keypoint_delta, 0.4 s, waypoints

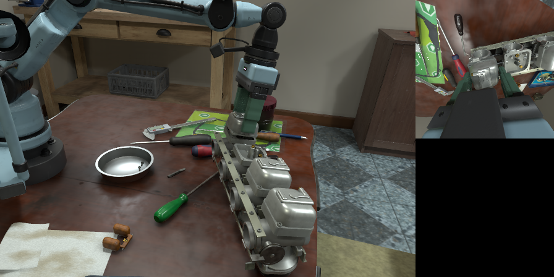R 83 285 608, -19 97 -13, 19 -9 -98, 63. Camera 424, 1 48 88, 100 -3 0

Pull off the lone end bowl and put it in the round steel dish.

R490470498502498493498502514
